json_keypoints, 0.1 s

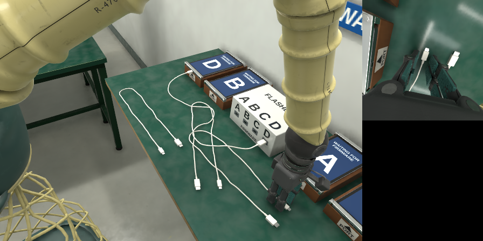R 636 -530 839, 0 0 -100, -100 8 0, 27. Base. Camera 158 -675 1503, 48 57 -67, 76 -65 0
{"arm": {"points": [636.3, -529.7, 958.9, 660.0, -531.9, 838.9, 612.9, -528.0, 838.8]}, "base": [0.0, 0.0, 0.000]}

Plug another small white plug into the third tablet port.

{"arm": {"points": [635.8, -529.9, 958.4, 646.0, -530.9, 838.4, 625.8, -529.3, 838.4]}, "base": [-0.1, 0.0, 0.000]}
